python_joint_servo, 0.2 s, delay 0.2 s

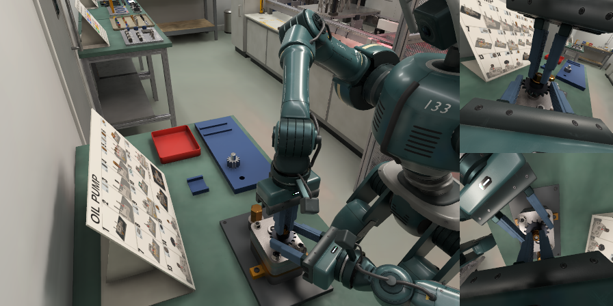R joints 123 -9 -126 71 -42 69 145, 468 76 142, 1 1 -100, 100 7 1, 13. L joints 62 63 -84 117 5 8 -117, 467 80 117, 45 -88 -13, -89 -45 -1, 54. Torso joints 369. Base. Camera 725 446 631, -29 -76 -57, -93 37 -2
right.servo_j([2.154, -0.151, -2.195, 1.241, -0.735, 1.202, 2.538])
right.gripper.move(0.013)
left.servo_j([1.084, 1.093, -1.475, 2.041, 0.095, 0.141, -2.047])
left.gripper.move(0.054)
torso.move(0.369)
base.move(0.000, 0.000, 0.000)

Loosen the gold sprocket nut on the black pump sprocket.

right.servo_j([2.119, -0.130, -2.142, 1.239, -0.805, 1.234, 2.248])
right.gripper.move(0.006)
left.gripper.move(0.045)
